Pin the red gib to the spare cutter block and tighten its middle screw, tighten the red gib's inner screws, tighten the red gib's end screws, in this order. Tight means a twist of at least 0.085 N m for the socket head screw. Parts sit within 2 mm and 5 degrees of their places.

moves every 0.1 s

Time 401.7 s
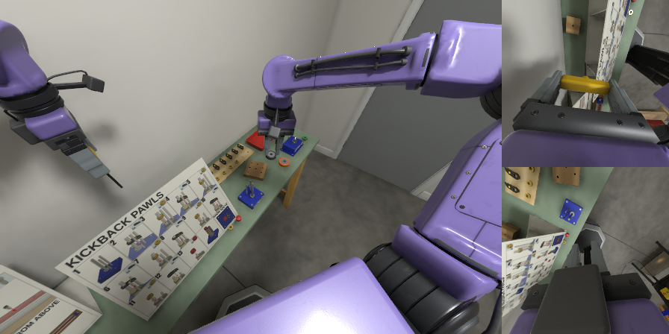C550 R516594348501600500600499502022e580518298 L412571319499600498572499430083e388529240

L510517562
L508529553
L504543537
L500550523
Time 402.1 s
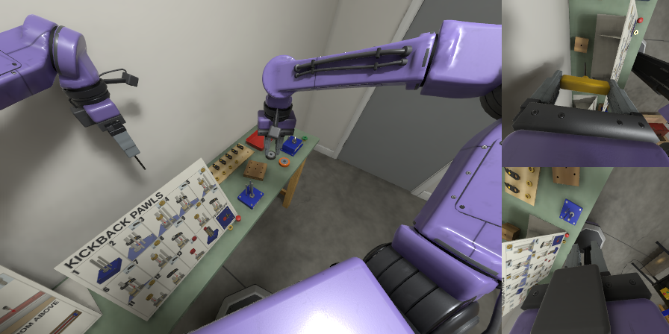C550 R516594348500600500600500502022e579518298 L415578337499600498571499430083e397533258

L498554512
L497553506
L497553502
L497553501
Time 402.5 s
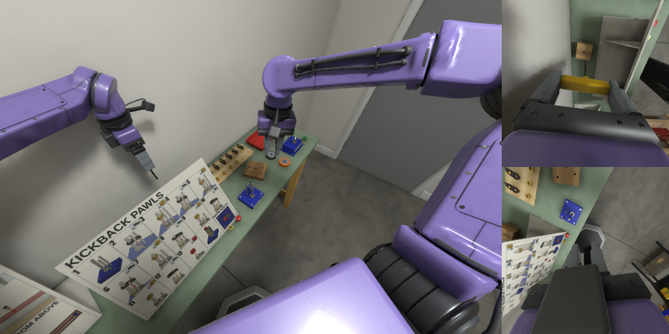C550 R516594348500600500600500502022e580518298 L415598342499600499571500430083e394542262

L497554500
L497553501
L497545500
L498534500
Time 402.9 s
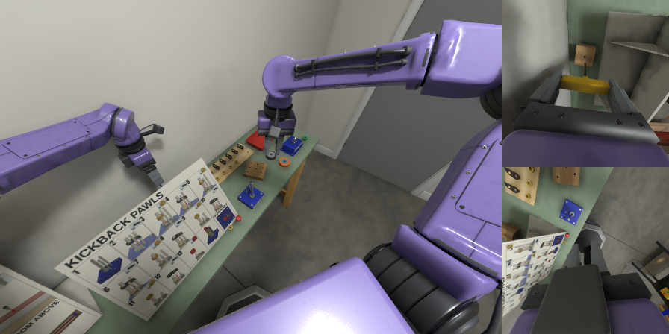C550 R516594348500600500600500502022e580518298 L413620343499600499572500430083e391550264

L499518499
L500507499
hold
L500500500500499500500
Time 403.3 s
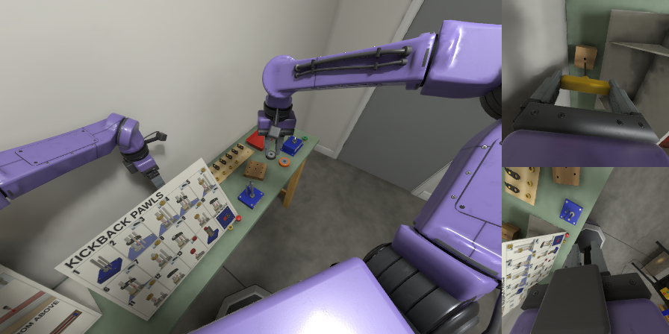C550 R516594348500600500600500502022e580518298 L413625343499600500571500430083e390552264

L500500500
hold
hold
hold
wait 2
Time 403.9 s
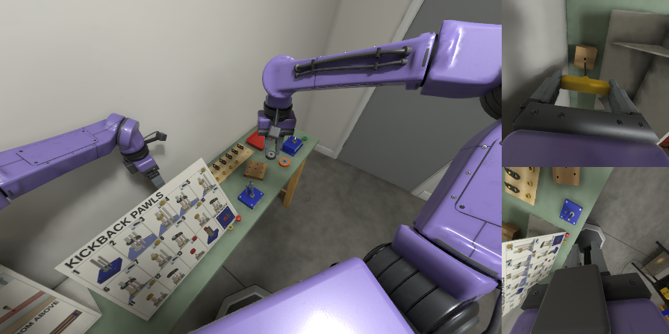C550 R516594348500600500600500502022e580518298 L413625343499600499572500431083e390552264

L501504501
L501509503
L501514503
L500514502
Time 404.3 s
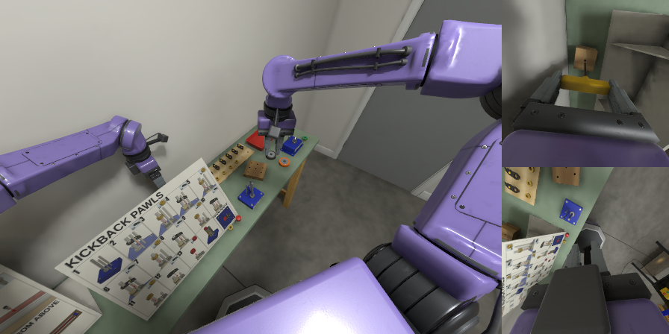C550 R516594348500600500600500502022e580518298 L413627343499600499572500431083e391554265

L500512500
L500510500
L500508499
L500507500
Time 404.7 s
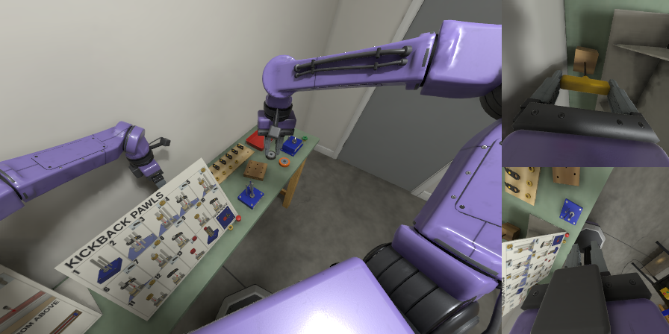C550 R516594348500600500600500502022e580518298 L413632344499600499572500431083e391556266

L500506500
L500505500
L500503499
hold
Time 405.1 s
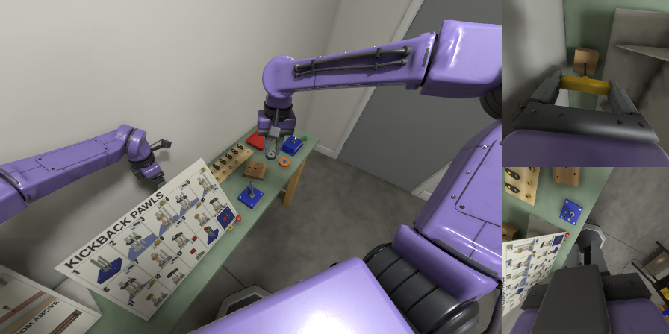C550 R516594348500600500600500502022e580518298 L413634344499600499572500431083e390557266

hold
hold
L500506500
L500513500
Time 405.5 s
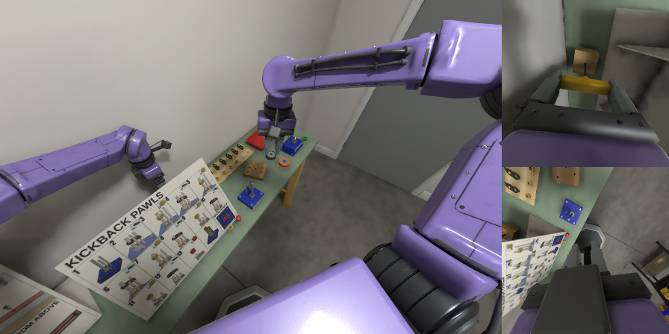C550 R516594348500600500600500502022e580518298 L413635343499600499572500431083e390557266

L500520500
L500521501
L499520500
L499517500
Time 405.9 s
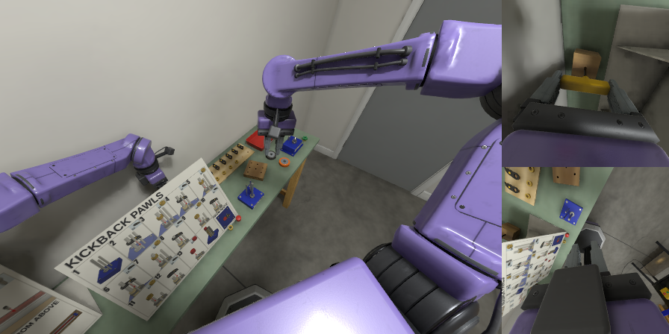C550 R516594348500600500600500502022e580518298 L413643344499600499572500431083e391561267

L500511499
hold
hold
hold
L500500500500500500514
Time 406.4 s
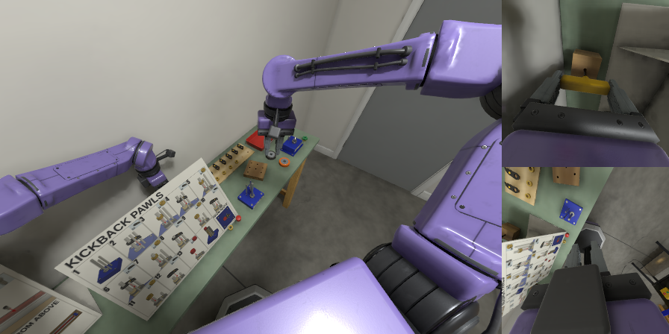C550 R516594348500600500600500502022e580518298 L413645343499600499572500431083e391562268

L500500500500500500507
hold
hold
L500495500
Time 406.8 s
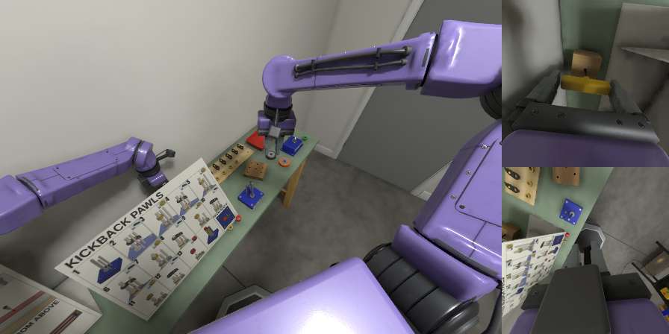C550 R516594348500600500600500502022e580518298 L413645344499600499572500431090e391562268

L500487500
L500478500
L501472500
L501463499
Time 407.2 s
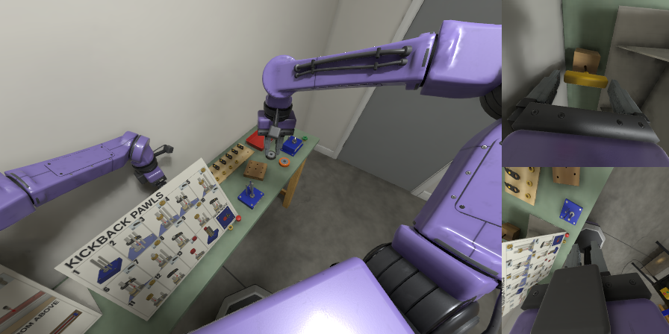C550 R516594348500600500600500502022e580518298 L413639344499600500572500431090e390559267

L502452498
L503442497
L504435496
L504431494
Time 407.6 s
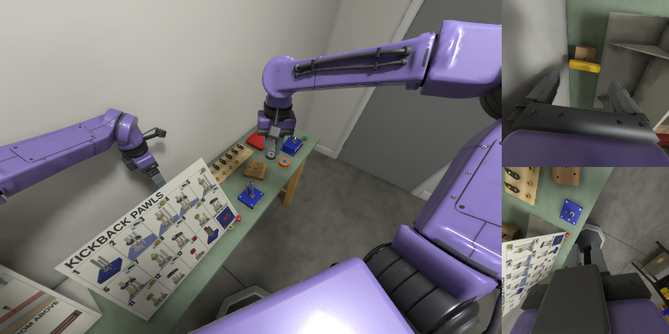C550 R516594348500600500600500502022e580518298 L414619343499600500572500431090e391549263

L503429491
L501437480
L496451463
L491469448
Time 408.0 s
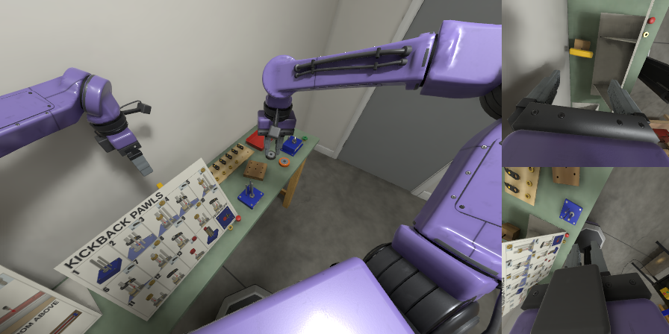C550 R516594348500600500600500502022e579518298 L414595336499600500572501431090e390539255

L486485437
L484496434
L485502434
L488503444
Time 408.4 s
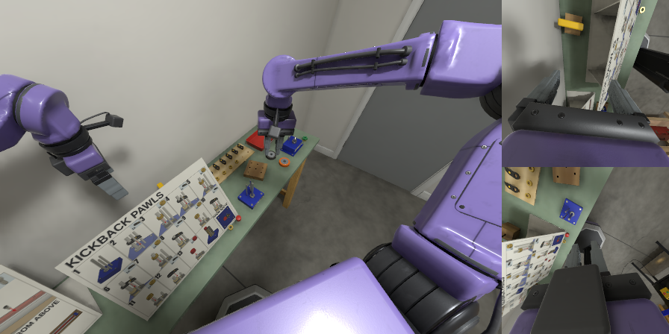C550 R516594349500600500600500502022e580518298 L409591313499600501572501431090e379539234

L493502458
L496501474
hold
hold
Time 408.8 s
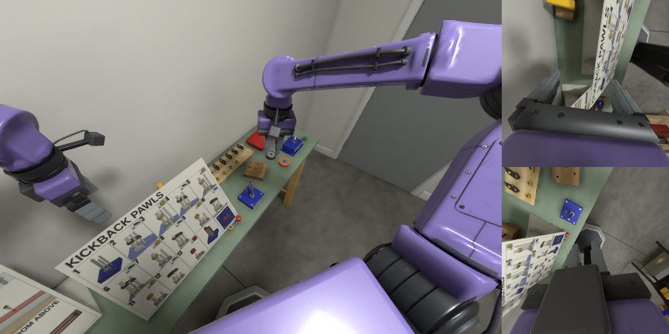C550 R516594349500600500600500502022e580518298 L407592301499600500572501431090e375542223

L500501500
hold
hold
hold
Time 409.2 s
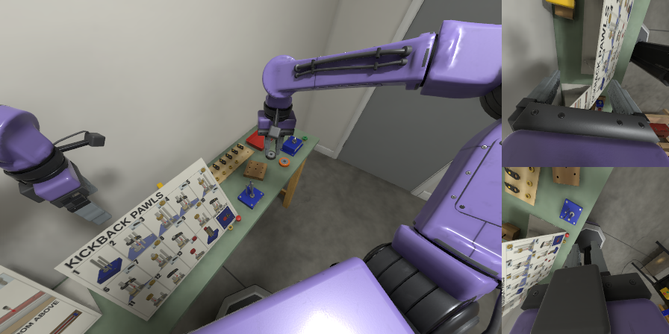C550 R516594348500600500600500502022e580518298 L407592300499600499572500431090e375542223

hold
hold
hold
hold
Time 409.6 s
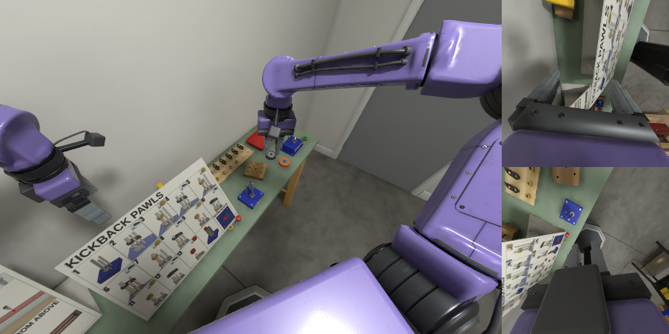C550 R516594348500600500600500502022e580518298 L407592300499600499572500431090e375542223

hold
hold
hold
hold
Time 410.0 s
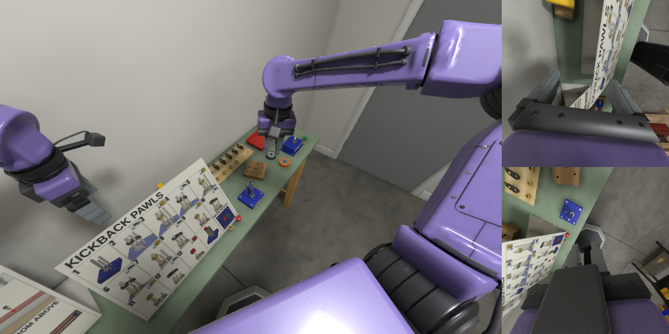C550 R516594348500600500600500502022e580518298 L407592300499600499572500431090e375542223

done
